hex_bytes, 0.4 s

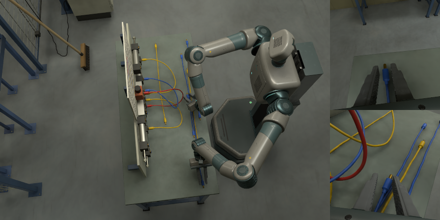R 84 1838 851, -40 64 65, 85 0 52, 33. L 161 1826 273, 11 71 -70, -99 -1 -16, 26. Base. Camera 2715, -4 93 38, 100 4 0

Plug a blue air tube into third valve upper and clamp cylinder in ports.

81D769829800800800BDE7BB8008507F87FE808CB1800800800
